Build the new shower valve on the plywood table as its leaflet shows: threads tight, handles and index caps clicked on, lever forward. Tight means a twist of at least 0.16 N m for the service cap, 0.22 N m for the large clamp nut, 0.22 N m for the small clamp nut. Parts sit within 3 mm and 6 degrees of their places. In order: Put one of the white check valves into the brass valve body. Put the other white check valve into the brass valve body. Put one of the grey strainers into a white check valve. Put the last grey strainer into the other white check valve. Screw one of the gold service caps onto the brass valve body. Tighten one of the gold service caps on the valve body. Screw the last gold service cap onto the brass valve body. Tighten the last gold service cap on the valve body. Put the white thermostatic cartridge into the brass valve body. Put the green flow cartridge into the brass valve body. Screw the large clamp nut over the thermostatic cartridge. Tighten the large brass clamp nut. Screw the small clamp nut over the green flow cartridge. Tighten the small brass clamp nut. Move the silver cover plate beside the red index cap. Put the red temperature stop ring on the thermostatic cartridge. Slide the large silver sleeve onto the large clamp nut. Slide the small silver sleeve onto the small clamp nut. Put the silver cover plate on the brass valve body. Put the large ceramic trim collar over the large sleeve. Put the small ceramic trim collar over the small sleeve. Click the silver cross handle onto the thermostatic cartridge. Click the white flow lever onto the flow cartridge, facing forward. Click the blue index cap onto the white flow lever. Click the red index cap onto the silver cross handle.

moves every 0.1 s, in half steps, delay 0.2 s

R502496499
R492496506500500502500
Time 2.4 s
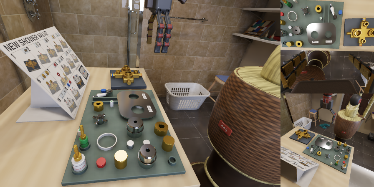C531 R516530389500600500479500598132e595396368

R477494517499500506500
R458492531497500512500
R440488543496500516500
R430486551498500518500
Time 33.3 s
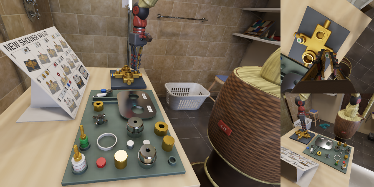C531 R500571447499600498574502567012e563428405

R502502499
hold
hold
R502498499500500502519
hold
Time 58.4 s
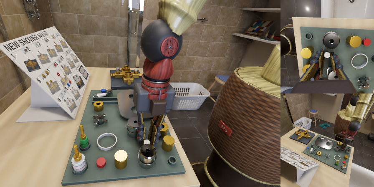C531 R511582324500600500402500478020e562422339

R500478500
R500456500
R501432502
R502418507
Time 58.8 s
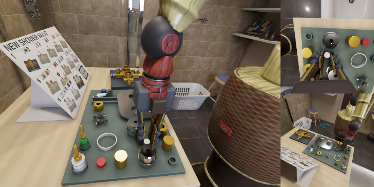C531 R511578324500600500402500478020e565420339

R501418515
R499432529500502498500
R496454552
R492474574500504500500
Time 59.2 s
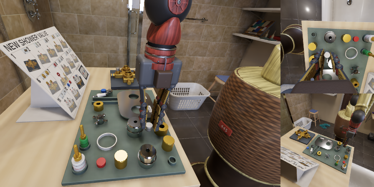C531 R511564326500600500402499479020e572412342

R494488585500504500500
R495490589502504500500
R494490591502504500500
R492492591502504500500
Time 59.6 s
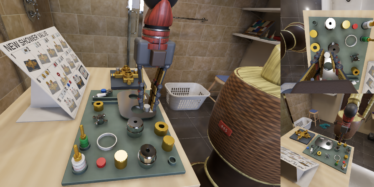C531 R509559343500600499402500482020e576408352

R492492591502504500500
R494492591502506500500
R494494591
R492494591502504500500
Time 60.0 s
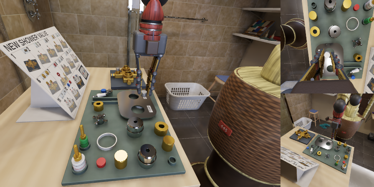C531 R508558360500600499401500484020e575408359

R493494589502504500500
R495492589502504500500
R495492589502504500500
R495492589502504499500
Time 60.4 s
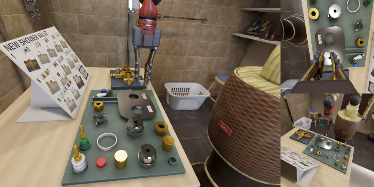C531 R506557382500600499401499488020e575409369

R495494587502504499500
R493492589504506501500
R495492589
R495490589502504500500
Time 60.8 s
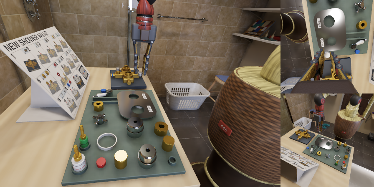C531 R504556402500600499400500491020e573411378

R495492589502504500500
R495492587502504500500
R493494587502504500500
R493496587502504500500
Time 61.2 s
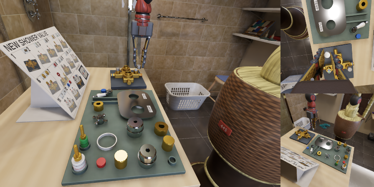C531 R503555419500600499400500494020e572413385

R493504587
R492508583
R494508568
R496504549
